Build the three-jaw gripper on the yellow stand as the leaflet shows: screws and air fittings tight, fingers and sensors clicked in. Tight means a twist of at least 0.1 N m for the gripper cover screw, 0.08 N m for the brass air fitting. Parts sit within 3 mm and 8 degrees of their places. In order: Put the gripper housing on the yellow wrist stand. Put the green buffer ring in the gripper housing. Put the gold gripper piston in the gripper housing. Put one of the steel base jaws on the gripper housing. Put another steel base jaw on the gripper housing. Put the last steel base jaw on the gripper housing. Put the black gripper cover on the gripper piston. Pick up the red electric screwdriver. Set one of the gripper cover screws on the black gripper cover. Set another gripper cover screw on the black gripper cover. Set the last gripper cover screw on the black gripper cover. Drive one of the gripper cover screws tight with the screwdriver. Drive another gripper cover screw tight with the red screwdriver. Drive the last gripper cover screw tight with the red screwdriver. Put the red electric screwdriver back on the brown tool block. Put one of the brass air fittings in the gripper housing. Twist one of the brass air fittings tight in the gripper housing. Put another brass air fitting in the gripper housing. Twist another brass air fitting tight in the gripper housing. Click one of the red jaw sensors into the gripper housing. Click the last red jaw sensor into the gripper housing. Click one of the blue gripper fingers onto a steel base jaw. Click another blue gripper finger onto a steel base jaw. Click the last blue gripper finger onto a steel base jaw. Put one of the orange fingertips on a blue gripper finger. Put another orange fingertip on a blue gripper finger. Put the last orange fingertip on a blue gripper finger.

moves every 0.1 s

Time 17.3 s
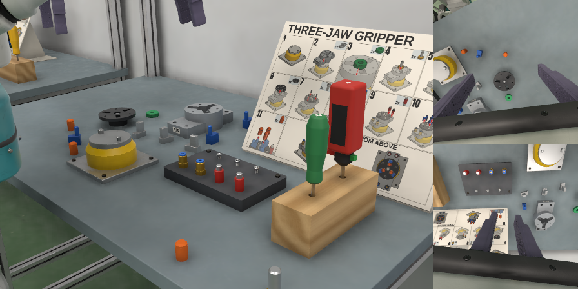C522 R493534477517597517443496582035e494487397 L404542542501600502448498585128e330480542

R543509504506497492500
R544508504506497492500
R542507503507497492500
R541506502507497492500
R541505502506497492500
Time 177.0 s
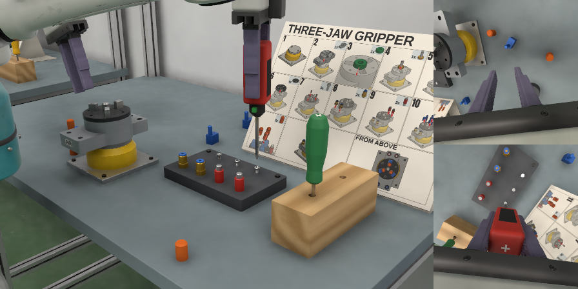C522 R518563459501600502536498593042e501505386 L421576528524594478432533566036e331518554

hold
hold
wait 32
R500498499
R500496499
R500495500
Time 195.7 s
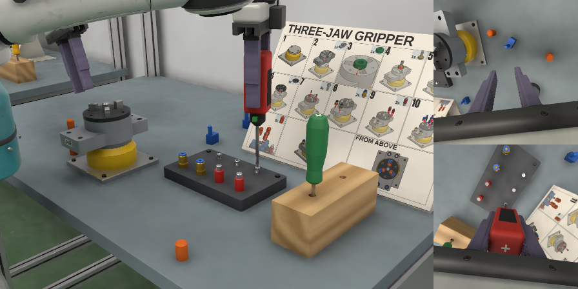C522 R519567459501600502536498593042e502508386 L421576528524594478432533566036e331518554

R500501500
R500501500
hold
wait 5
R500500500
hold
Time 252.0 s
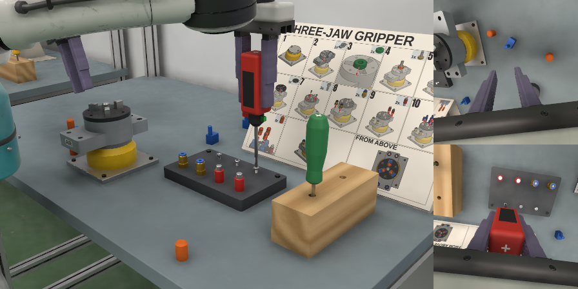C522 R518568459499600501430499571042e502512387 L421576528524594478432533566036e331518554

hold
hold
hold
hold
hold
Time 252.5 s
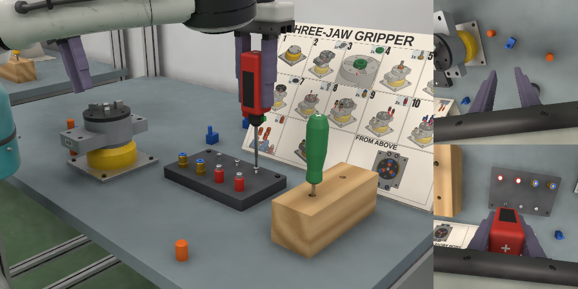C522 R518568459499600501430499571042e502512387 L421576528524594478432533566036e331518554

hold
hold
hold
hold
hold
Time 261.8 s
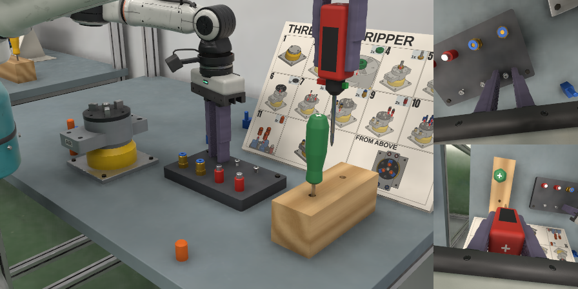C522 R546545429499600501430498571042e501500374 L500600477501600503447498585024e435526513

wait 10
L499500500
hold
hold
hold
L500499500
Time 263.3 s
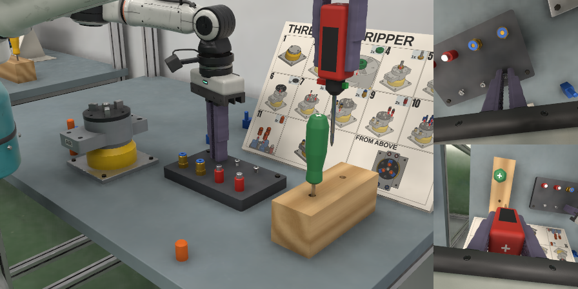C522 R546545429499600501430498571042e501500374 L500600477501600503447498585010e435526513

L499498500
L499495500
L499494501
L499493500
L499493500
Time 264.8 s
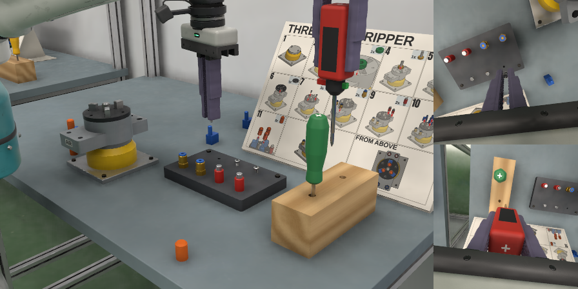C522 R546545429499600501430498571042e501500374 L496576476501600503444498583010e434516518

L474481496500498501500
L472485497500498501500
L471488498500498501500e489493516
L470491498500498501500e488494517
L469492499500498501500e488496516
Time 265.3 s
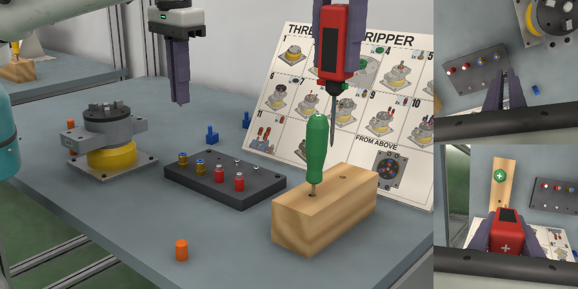C522 R546545429499600501430498571042e501501374 L481568475501600503441498581010e428512527

L469492499e488496515
L469494498500498501500
L469494498
L467495500499498501500
L467495502499498501500
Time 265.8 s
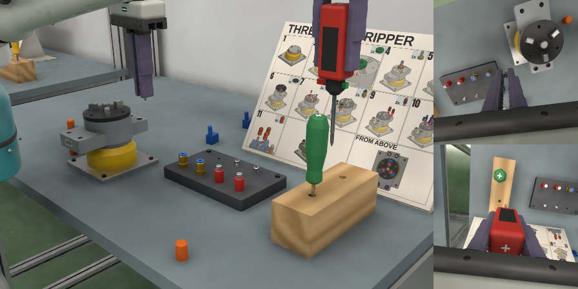C522 R546545429499600501430498571042e501501375 L463565475501600503438498578010e421511535

L468497504500498501500
L468499506500498501500
L468500506500498501500
L468501505500498501500
L469502504
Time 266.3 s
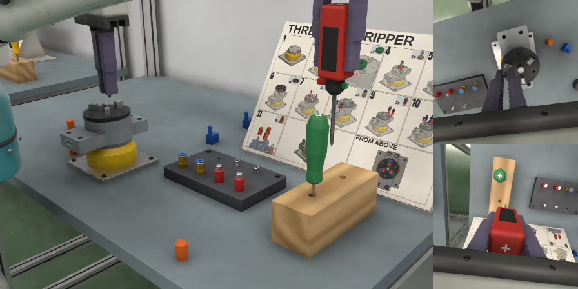C522 R546545429499600501430498571042e501501375 L446564478501600503435498576010e413511543

L472504504500499501500
L480507503500499501500
L488509501500499500500
L495509500500499500500
L499507500
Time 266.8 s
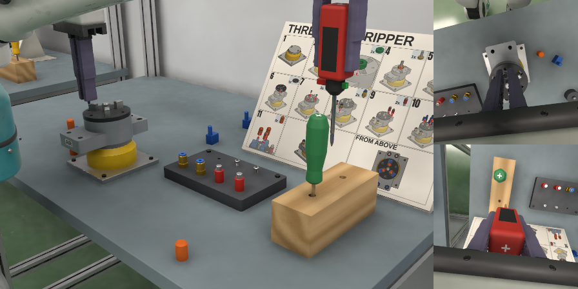C522 R546545429499600501430498571042e501501375 L437568479500600503433498575010e408513547

hold
hold
hold
L500501500
L500502500501500499500
L500504499502500498500
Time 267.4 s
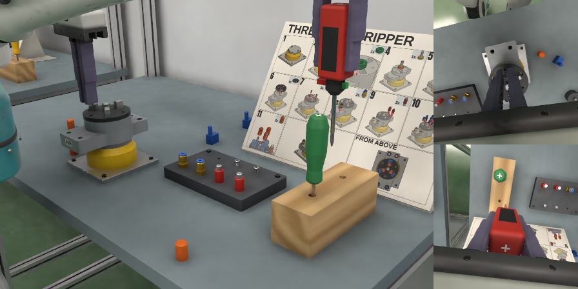C522 R546545429499600501430498571042e501501375 L437569480501600503433498574010e409514547

L501505499
L501505499501500498500
L500505499501500498500
L500505499502500498500
hold
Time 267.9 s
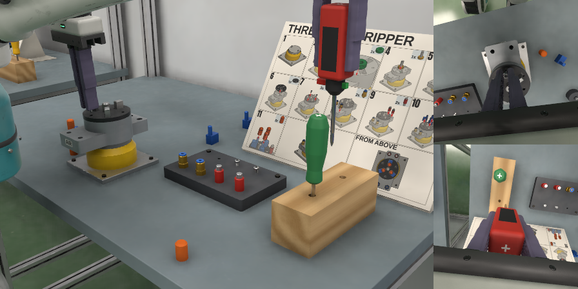C522 R546545429499600501430498571042e501501375 L437572479504600506433498574010e410514546

L500502500
hold
hold
hold
hold
L499500501
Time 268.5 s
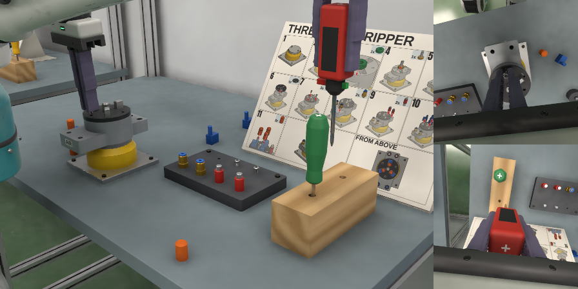C522 R546545429499600501430498571042e501501375 L437572479505600507433498574010e410515546

hold
L500501501
L501502500
L500502499
hold
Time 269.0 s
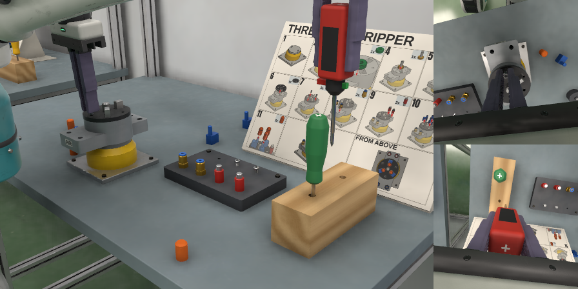C522 R546545429499600501430498571042e501501375 L437573479505600507433498574010e410515546

L500501500
hold
L500502500
L500502500
L500502500
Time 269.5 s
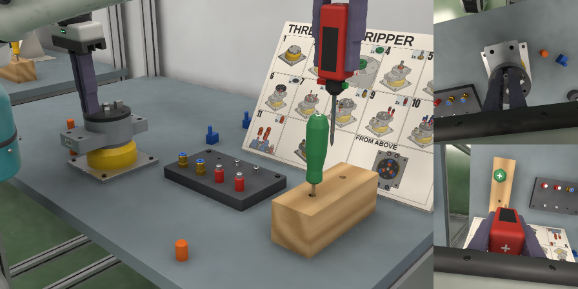C522 R546545429499600501430498571042e501501375 L437574479505600507433498574010e410515546

L500501500
L500501500
L500502500
L500502499
L500502499
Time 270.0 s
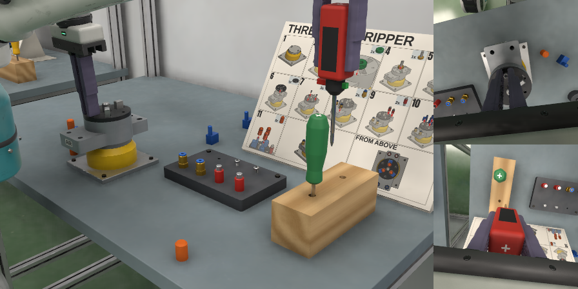C522 R546545429499600501430498571042e501501375 L437575479505600507433498574010e410516546

hold
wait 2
L500500501500500500514
L500500501500500500507
hold
hold
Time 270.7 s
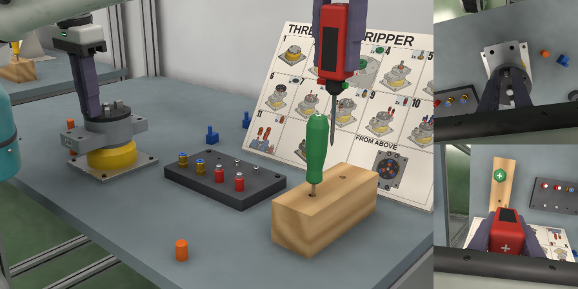C522 R546545429499600501430498571042e501501375 L437575479505600507433498574017e410516546

hold
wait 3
L499499500
L499497500
L500495500
L500493500
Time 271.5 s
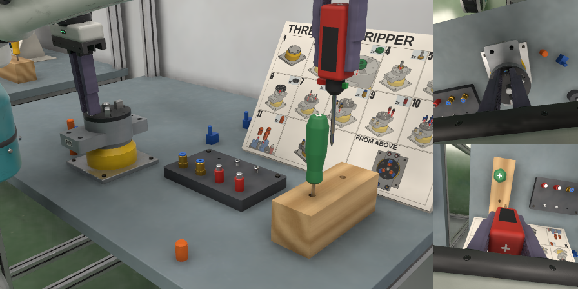C522 R546545429499600501430498571042e501501375 L437574479505600507433498574017e410516546

L500491500
L500489500
L499490500
L499492500500501500500
L500492501500502499500
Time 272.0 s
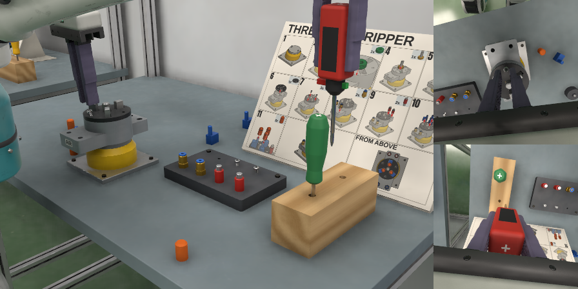C522 R546545429499600501430498571042e501501375 L437569479505600506434498575017e410513546

L500489501500503499500
L505487500501505500500
L515488498501506500500
L524493496500507499500e510494492
L530499496500508499500
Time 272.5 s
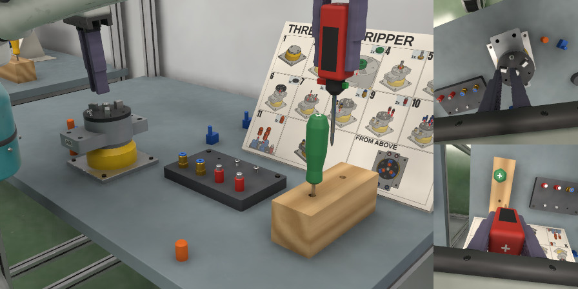C522 R546545429499600501430498571042e501501374 L445563478507600506442499582017e412509544

L532502496500509499506
L533503496500509498500
L533503496501509498500
L532504496501509498500
L532505496500509498500
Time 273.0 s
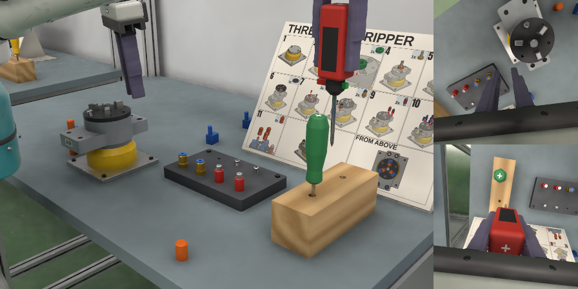C522 R546545429499600501430498571042e501501374 L463565476510599506457499590023e420511537

L532505497500509498500
L533505497500508498500
L534505496500508498500
L533505496501509498500
L531507497501509498500
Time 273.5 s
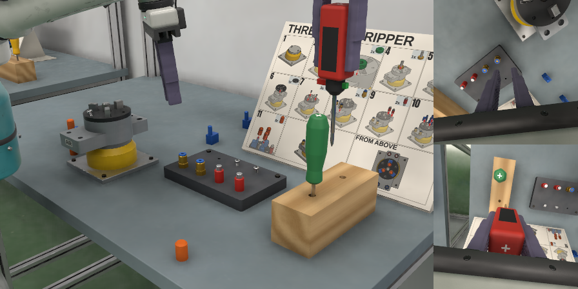C522 R546545429499600501430498571042e501501374 L481568474512599505473499596023e426513530

L529509496500509498500
L528512495500509498500
L528514494500509497500
L528515494501509497500
L528515494500509498500
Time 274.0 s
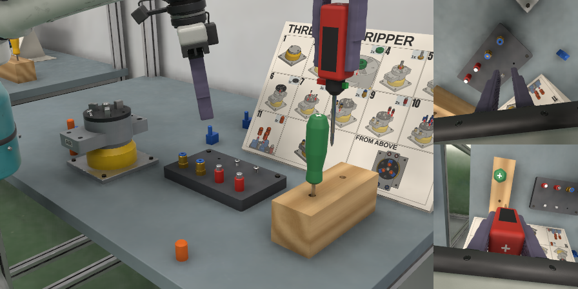C522 R546545429499600501430498571042e501501374 L497576470515599503490499599023e432516521

L528516495500508498500
L528518495500508498500
L526521495501509498500e508507481
L519524497501509498500e506508486
L511525499500507498500
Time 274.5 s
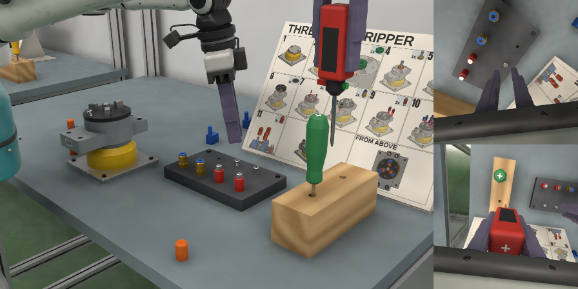C522 R546546429499600501430498571042e501501374 L510587468517598500506498600023e437521511

L506523500500506498500
L503518501500505498500
L501513500500504499500
L500508500
L500504500500501500500
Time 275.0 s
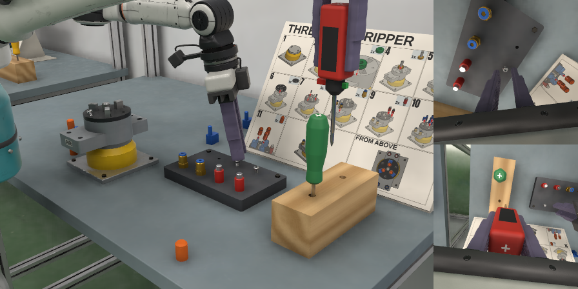C522 R546545429499600501430498571042e501501375 L511595468519598499513498599023e437526510

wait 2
L500500500
hold
L500501500
L499502500
L499503500
L499504500
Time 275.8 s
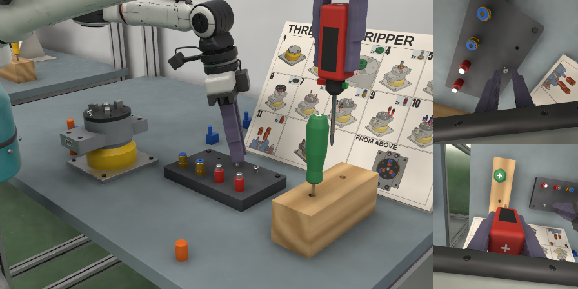C522 R546545429499600501430498571042e501501375 L511596468519598499514498599023e437527510

L499505500
L500506500
L500505499
L499504499
L499503500
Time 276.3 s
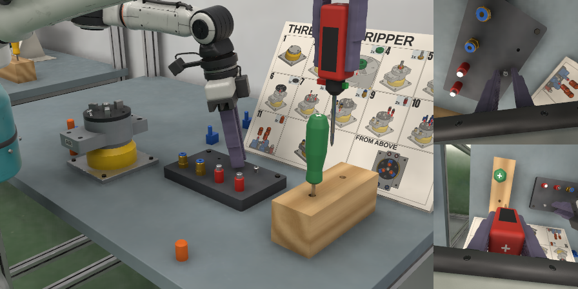C522 R546545429499600501430498571042e501501375 L511599468519598499514498599023e436528510

hold
L500500500
L500500500500500500477
hold
hold
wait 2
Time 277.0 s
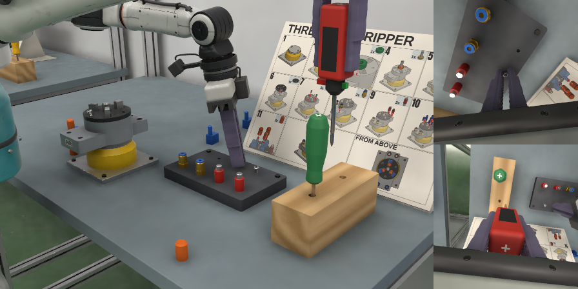C522 R546545429499600501430498571042e501501375 L510599468519598499514498599010e436528510

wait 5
L500499500
L500498500
L499496500
L499494500
L499493500
L499493500
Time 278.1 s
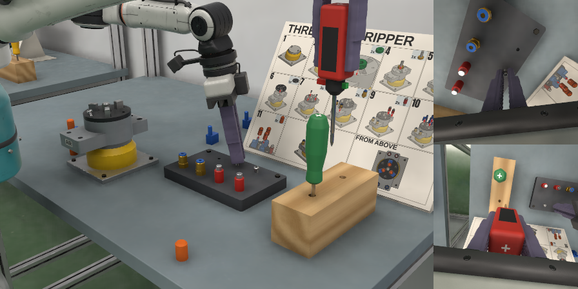C522 R546545429499600501430498571042e501501375 L510597468519598499514498599010e436527511

L500494500
L500494500
L500490500500501500500
L500485501
L500480501500501500500
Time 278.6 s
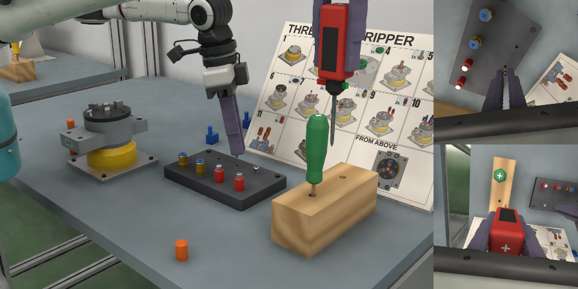C522 R546545429499600501430498571042e501501375 L510592468519598499514498599010e436525511

L499477500500502500500e500485502
L498473501500502500500
L495470502500502500500
L489471503500503500500
L482474506
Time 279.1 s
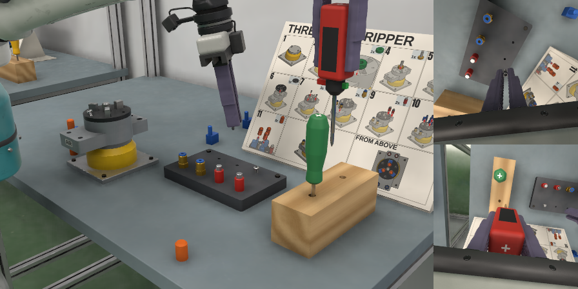C522 R546545429499600501430498571042e501501374 L508577469519598498519498598010e435517514

L477480509500502500500
L473486511500503501500
L471490511
L471491511500502501500
L470493510500503501500e483495523
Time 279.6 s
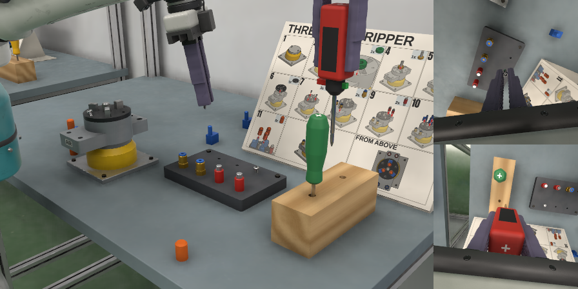C522 R546545429499600501430498571042e501501374 L494569475520598497522498597010e428514528

L469494510500503501500
L469494511500502501500
L469493511500502501500
L470492511500502501500
L469493512500502501500
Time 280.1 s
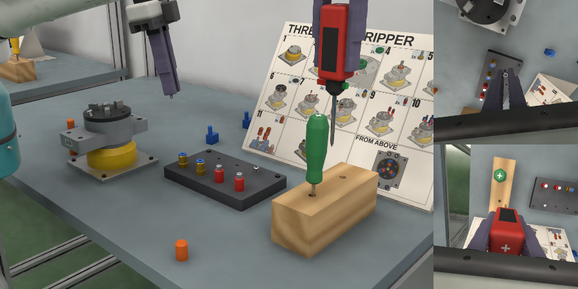C522 R546545429499600501430498571042e501500374 L477565481519598497527498596010e418513540

L470495512500503501500
L471497512
L470499511500502501500
L468499511500503501500
L468499512500503500500e473498515
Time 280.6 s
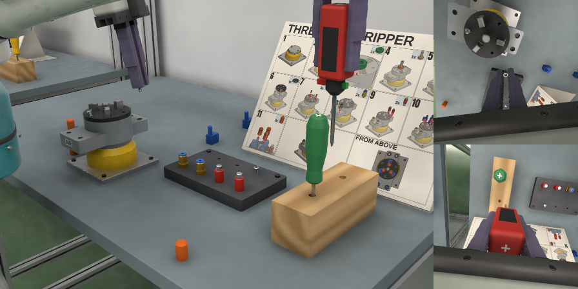C522 R546545429499600501430498571042e501500374 L461563488519598496531498595010e405513549

L469501512500502500500
L469502511500502501500
L470504510500503501500
L475507509
L481510506500501501500
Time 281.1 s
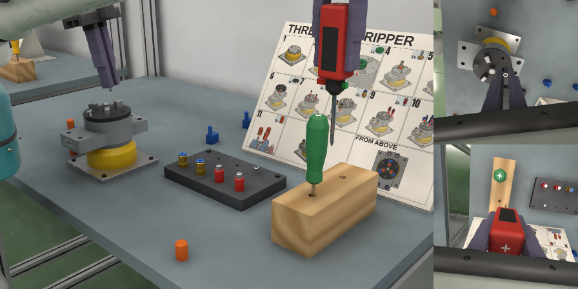C522 R546545429499600501430498571042e501501374 L445565494519598495535498594010e390515557

L489513503500502501500
L496513501
L499510500
L499506500
L499503500
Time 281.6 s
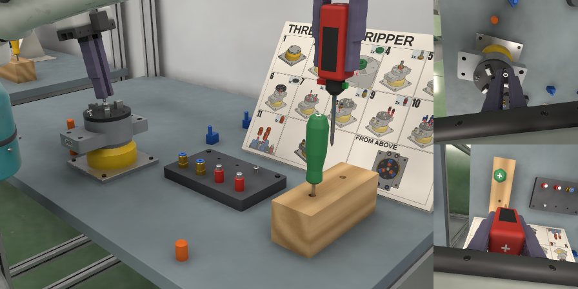C522 R546545429499600501430498571042e501501374 L442571495518598495537498593010e387518558

hold
hold
hold
L501500499
L501501499
L501501499
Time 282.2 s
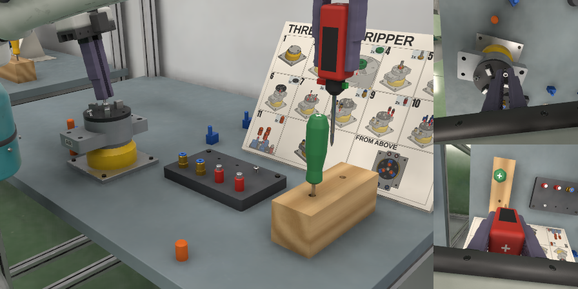C522 R546545429499600501430498571042e501501374 L442571495518598495537498593010e387518558

L501501499
L502501499
L502501499
L501501499
hold
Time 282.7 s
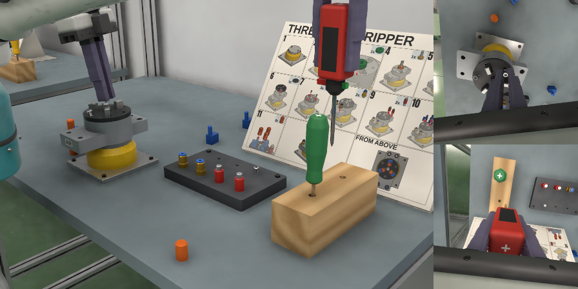C522 R546545429499600501430498571042e501501374 L443572494518598495537498593010e388518557

hold
hold
L499500500
L498500500
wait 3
L500501501
hold
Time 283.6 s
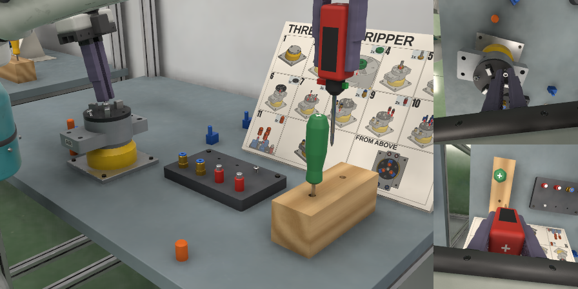C522 R546545429499600501430498571042e501501374 L443572494518598495537498593010e388518558

L500501500
hold
L500500500
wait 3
L500500500
L500501500
L501501500
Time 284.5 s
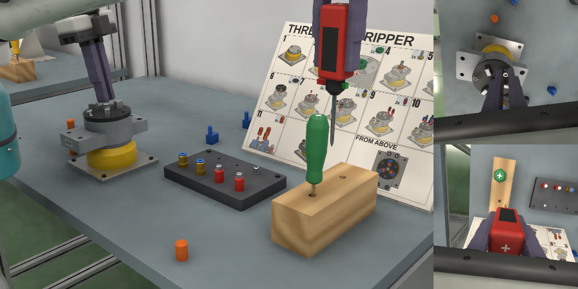C522 R546545429499600501430498571042e501501374 L443573494518598495537498593010e388519558

L501502500
L500502501
L500500500
hold
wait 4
L498500500
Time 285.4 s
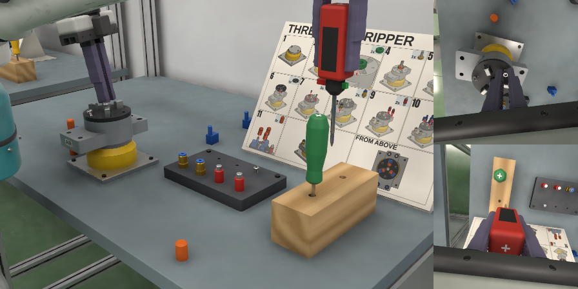C522 R546545429499600501430498571042e501501374 L443573494518598495537498593010e388519557

hold
hold
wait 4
L500501500
hold
L499501500
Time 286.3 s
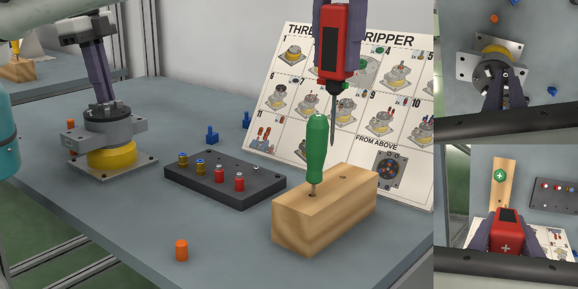C522 R546545429499600501430498571042e501501374 L443573494518598494537498593010e388519558

L499502500
hold
L500501500
L500501500
hold
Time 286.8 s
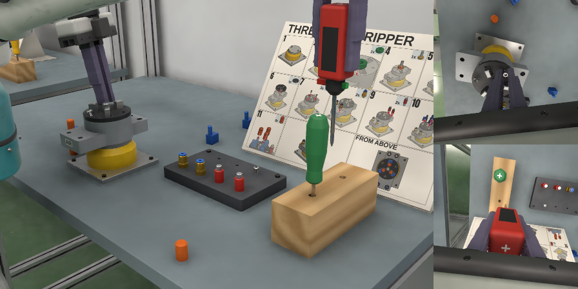C522 R546545429499600501430498571042e501501374 L443574494518598494537498593010e387519558

L500502500
L500502500
L499502500
hold
hold
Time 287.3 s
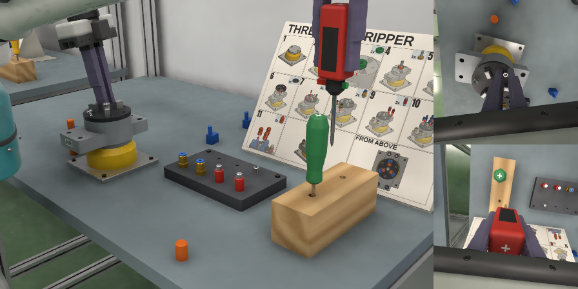C522 R546545429499600501430498571042e501501374 L443575494518598495537498593010e387520558

hold
L500500500500500500514
L500500500500500500506
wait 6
L500499500
L500497500
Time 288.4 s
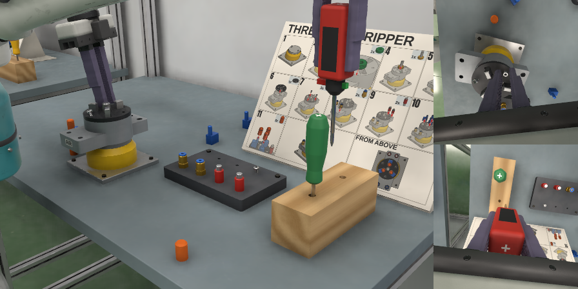C522 R546545429499600501430498571042e501501374 L443575494518598494537498593016e387520558

L500495500
L500494501
L500492501
L500489500
L500489500
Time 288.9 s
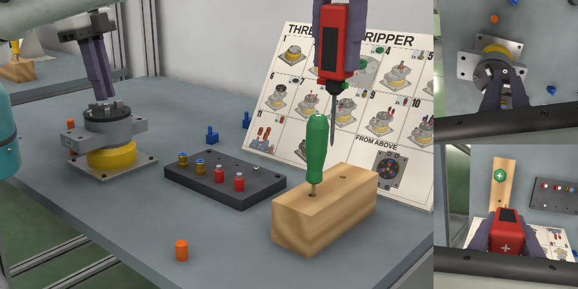C522 R546545429499600501430498571042e501501374 L443571494518598494537498593016e388518558

L499492500
L499493500
L500490500
L503487499500499499500
L508486496
